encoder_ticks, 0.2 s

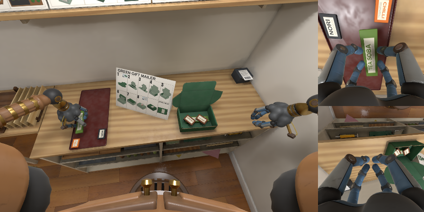R joints 107 64 -98 109 79 -77 -51, 485 -562 195, 22 28 -93, 56 75 36, 18, tips 0 -19 179, 18 0 178, 0 19 178, -19 0 179. L joints 84 77 -120 101 70 -65 -11, 512 548 76, 0 0 -100, -81 59 0, 53, tips 0 37 177, 39 -6 177, 5 -36 176, -36 6 176. Torso joints 543. Base. Head 1 57. Camera 104 1 924, 54 1 -84, 2 -100 0
3260,2777,931,3291,2944,1168,1472,18,0,-19,179,18,0,178,0,19,178,-19,0,179,3004,2924,688,3195,2841,1314,1920,53,0,37,177,39,-6,177,5,-36,176,-36,6,176,543,0,0,2048,2061,2699

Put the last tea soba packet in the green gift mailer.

3259,2778,932,3291,2945,1167,1473,19,0,-19,179,19,0,178,0,19,179,-19,0,179,3006,2934,693,3205,2852,1308,1921,38,0,19,169,11,11,163,-5,-14,166,-14,-9,166,542,0,0,2048,2061,2699
